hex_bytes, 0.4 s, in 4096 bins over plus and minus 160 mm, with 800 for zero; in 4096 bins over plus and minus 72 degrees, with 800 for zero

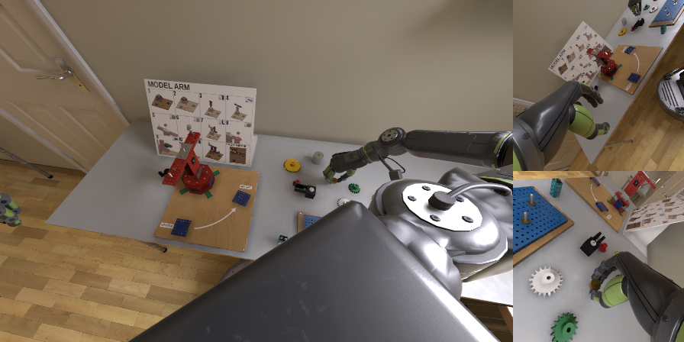R 295 554 345, 0 100 0, -100 0 6, 17, tips 15 28 124, 24 60 126, 7 59 125, -9 40 59, -21 39 53. L -467 305 83, 0 100 0, -58 0 -82, 40, tips 15 -19 125, 23 -74 125, 6 -75 126, -10 -40 66, -21 -39 60. Base. Head -30 55. Camera 1388, 0 82 57, 100 0 0

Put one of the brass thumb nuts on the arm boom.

847C1A4F27FC7F966DFB57FF81D7F47FE7F37FA7F77F37F37F58107E47FC80D7F480480B7FF800800800948800800800800800800800800800800800800800800800800800800800800
